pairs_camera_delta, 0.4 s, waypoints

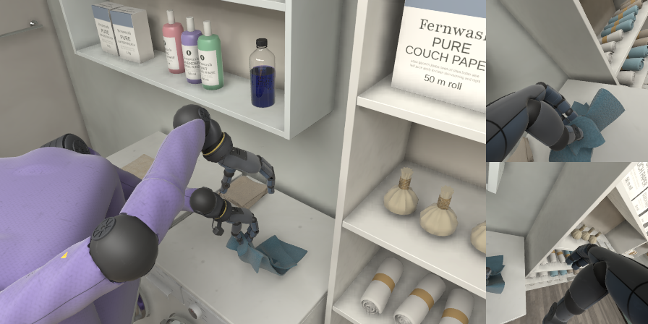R 9 55 891, 5 82 57, 100 -7 1, 83, tips 17 -11 104, 26 92 107, 7 92 107. L 13 222 1212, 14 80 58, -91 33 -23, 7, tips 21 -18 106, 26 -41 107, 7 -41 107. Camera 1062, -5 -82 -57

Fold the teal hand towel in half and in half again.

R: position x=+0 y=+0 z=+0 | L: position x=+53 y=-71 z=-39 rotation rx=+1.1 ry=+12.8 rz=+6.3 grip=-7 thumb thumb_x=+0 thumb_y=-37 thumb_z=-15 index index_x=+0 index_y=+22 index_z=-15 middle middle_x=+0 middle_y=+13 middle_z=-7
